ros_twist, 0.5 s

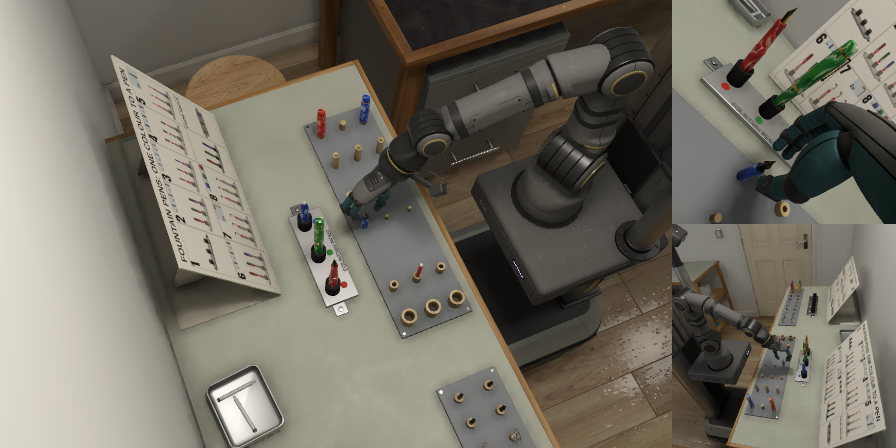R 457 -51 927, 0 0 -100, 100 0 0, 29, tips 13 18 105, 18 59 105, 4 59 105. Base. Camera 776 476 2148, -19 -39 -90, -92 38 3

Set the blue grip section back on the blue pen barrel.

twist: {linear: {x: 0.000, y: 0.004, z: -0.056}, angular: {x: 0.00, y: 0.00, z: 0.00}}
gripper: {position: 0.028}
thumb: {thumb_x: 0.000, thumb_y: 0.000, thumb_z: 0.000}
index: {index_x: 0.000, index_y: 0.002, index_z: 0.000}
middle: {middle_x: 0.000, middle_y: 0.000, middle_z: 0.000}
cmd_vel: {linear: {x: 0.000, y: 0.000}, angular: {z: 0.000}}
